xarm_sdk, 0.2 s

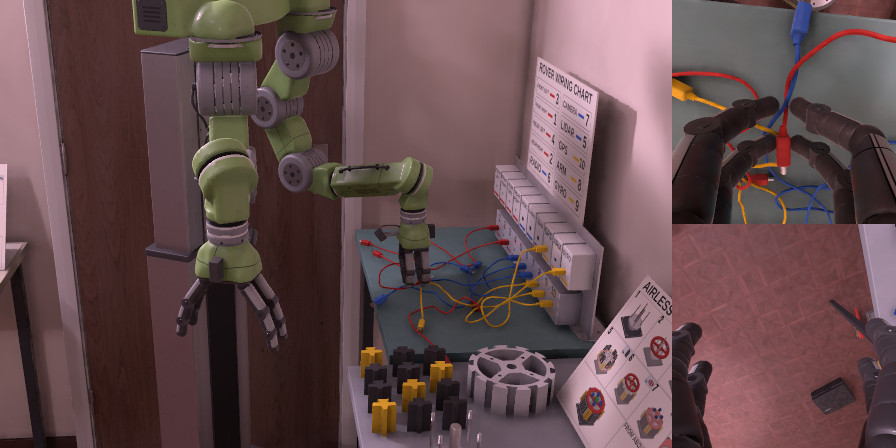R 297 -618 297, 0 0 -100, 100 7 0, 126, tips 18 -74 147, 18 74 147, -18 74 147, -18 -74 147. L 379 130 69, 5 2 -100, -49 87 -1, 7, tips 18 12 146, 18 -12 146, -18 -13 147, -18 13 147. Base. Camera 847 -1629 918, -33 87 -37, 93 36 1
right.set_servo_cartesian([296.8, -617.6, 296.7, -179.9, -0.2, 94.0])
right.set_gripper_position(850)
right.move_thumb(18.4, -73.8, 146.7)
right.move_index(18.4, 73.7, 146.7)
right.move_middle(-18.4, 73.7, 146.7)
right.move_ring(-18.4, -73.7, 146.7)
left.set_servo_cartesian([378.7, 130.3, 68.9, -179.6, 3.2, -150.8])
left.set_gripper_position(50)
left.move_thumb(18.2, 11.6, 146.3)
left.move_index(18.4, -11.8, 146.4)
left.move_middle(-18.4, -13.0, 147.2)
left.move_ring(-18.4, 12.9, 147.2)
base.move(0.0, 0.0, 0.0)

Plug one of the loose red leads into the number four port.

right.set_servo_cartesian([296.7, -617.6, 296.7, -180.0, -0.1, 94.0])
left.set_servo_cartesian([385.2, 147.8, 75.2, -180.0, 2.8, -150.0])
left.set_gripper_position(53)
left.move_thumb(17.9, 11.5, 146.5)
left.move_index(18.4, -11.9, 146.3)
left.move_middle(-18.4, -10.2, 146.3)
left.move_ring(-18.4, 10.8, 146.6)
